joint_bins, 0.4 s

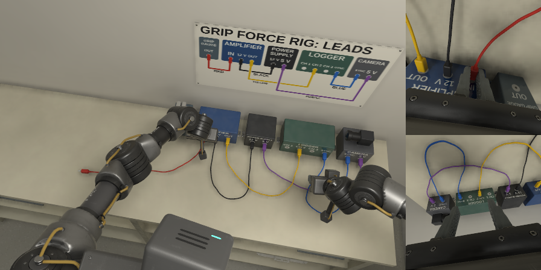R joints 78 60 -95 124 -60 -39 138, 509 -331 211, 53 6 -85, -11 99 0, 55. L joints 59 0 -62 37 -54 -45 99, 671 73 48, 30 0 -95, 0 100 0, 13. Torso joints 861. Base. Camera 57 -42 1235, 47 9 -88, 18 -98 -1

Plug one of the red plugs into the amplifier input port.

128 128 128 127 128 128 127 127 132 121 128 108 136 135 116 20 128 128 128 128
